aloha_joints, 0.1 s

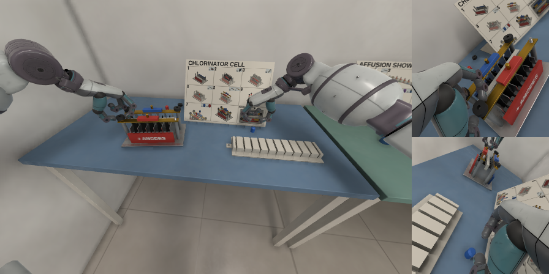R joints 118 25 -73 72 109 -79 -57, 834 15 56, 1 0 -100, -20 98 0, 19, tips 25 31 133, 25 86 135, 9 54 93. L joints 135 102 -88 125 83 -65 19, 562 517 113, 0 -1 -100, -100 9 0, 6, tips 10 -39 134, 42 -76 135, 9 -56 87. Torso joints 276. Camera 258 31 414, 71 28 -65, 37 -93 0
[2.361, 1.782, -1.531, 2.176, 1.455, -1.132, 0.339, 0.05, 0.010, -0.039, 0.134, 0.042, -0.076, 0.135, 0.009, -0.056, 0.087, 2.058, 0.428, -1.276, 1.259, 1.898, -1.381, -0.987, 0.16, 0.025, 0.031, 0.133, 0.025, 0.086, 0.135, 0.009, 0.054, 0.093, 0.276]

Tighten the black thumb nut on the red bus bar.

[2.361, 1.783, -1.532, 2.176, 1.456, -1.130, 0.337, 0.10, 0.014, -0.034, 0.134, 0.038, -0.080, 0.135, 0.009, -0.056, 0.087, 2.058, 0.428, -1.276, 1.259, 1.898, -1.381, -0.987, 0.16, 0.025, 0.031, 0.133, 0.025, 0.086, 0.135, 0.009, 0.055, 0.092, 0.276]
